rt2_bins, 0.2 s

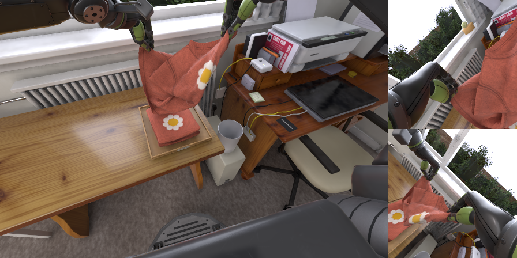R 502 -217 357, 29 16 -94, 83 45 33, 0, tips 14 42 126, 22 54 127, 2 51 127, -13 47 122, -28 49 109. L 612 -7 304, 31 -16 -94, -82 45 -35, 0, tips 15 -37 122, 21 -47 125, 3 -44 124, -13 -47 122, -28 -49 110. Base. Head -14 52. Camera 95 -20 508, 60 -15 -78, -25 -97 0

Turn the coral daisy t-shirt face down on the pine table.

0 139 129 139 132 123 117 254 128 128 128 128 128 128 128 128 128 128 128 128 128 128 128 128 149 147 127 124 142 255 128 128 128 128 128 128 128 128 128 128 128 128 128 128 128 128 128 128 128 128
